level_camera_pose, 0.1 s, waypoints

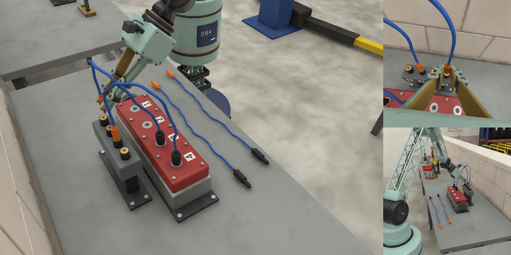R -235 550 677, -60 70 -39, -54 1 84, 18. Camera 798, 0 70 72, 100 0 0
R441637419440570461446501584018

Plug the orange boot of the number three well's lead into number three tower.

R441638419440571462446500584000
